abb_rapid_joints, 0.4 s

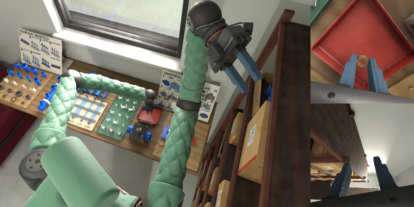R joints 86 -10 -2 106 40 89 73, 422 -305 1091, -63 -76 -13, 4 -19 98, 40. L joints 79 33 -113 87 -99 61 -82, 799 155 54, 0 0 -100, 64 -77 0, 20. Torso joints 843. Base. Camera 46 -250 1482, 49 23 -84, 44 -90 1
T_ROB_R: MoveAbsJ [86.4,-9.7,-2.0,105.8,39.9,89.4,72.7], vmax, fine, tool0;
T_ROB_R: g_MoveTo 40.5;
T_ROB_L: MoveAbsJ [79.0,32.6,-113.1,87.1,-99.5,60.6,-81.5], vmax, fine, tool0;
T_ROB_L: g_MoveTo 20.5;
Set_torso [842.8];
Set_base [0.0,0.0,0.0];

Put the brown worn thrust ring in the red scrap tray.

T_ROB_R: MoveAbsJ [86.4,-9.7,-2.0,105.7,39.9,89.5,72.7], vmax, fine, tool0;
T_ROB_L: MoveAbsJ [77.3,31.7,-113.3,85.0,-100.1,59.3,-82.0], vmax, fine, tool0;
T_ROB_L: g_MoveTo 14.4;
